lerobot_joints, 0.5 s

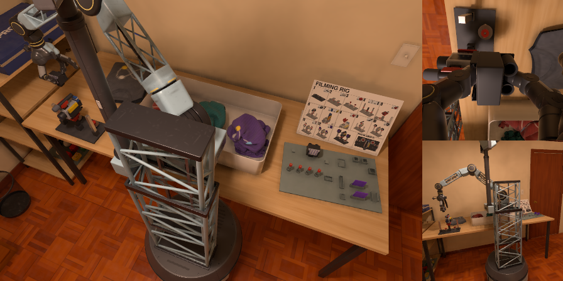R joints -65 43 23 79 -20 62 93, 216 767 312, 4 -1 -100, 100 -2 4, 33, tips 0 -30 176, 30 95 176, 0 27 177, -30 95 176. Torso joints 580. Base. Camera -507 -310 1181, 57 22 -79, 36 -93 0
{"j1.pos": -65.2, "j2.pos": 43.4, "j3.pos": 22.9, "j4.pos": 78.9, "j5.pos": -20.0, "j6.pos": 62.0, "j7.pos": 93.1, "grip.pos": 22, "thumb_x.pos": 0.0, "thumb_y.pos": -29.7, "thumb_z.pos": 175.5, "index_x.pos": 30.3, "index_y.pos": 94.9, "index_z.pos": 176.0, "middle_x.pos": 0.0, "middle_y.pos": 27.0, "middle_z.pos": 177.1, "ring_x.pos": -30.3, "ring_y.pos": 95.3, "ring_z.pos": 176.0, "t1.pos": 579.9, "forward.pos": 0.0, "left.pos": 0.0, "turn_left.pos": 0.0}

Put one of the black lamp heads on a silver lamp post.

{"j1.pos": -70.6, "j2.pos": 49.1, "j3.pos": 22.1, "j4.pos": 76.3, "j5.pos": -21.7, "j6.pos": 58.5, "j7.pos": 98.3, "grip.pos": 12, "thumb_x.pos": 0.0, "thumb_y.pos": -12.6, "thumb_z.pos": 169.7, "index_x.pos": 30.3, "index_y.pos": 94.6, "index_z.pos": 176.2, "middle_x.pos": 0.0, "middle_y.pos": 0.5, "middle_z.pos": 167.5, "ring_x.pos": -30.3, "ring_y.pos": 95.7, "ring_z.pos": 175.9, "t1.pos": 580.6, "forward.pos": 0.0, "left.pos": 0.1, "turn_left.pos": 0.0}
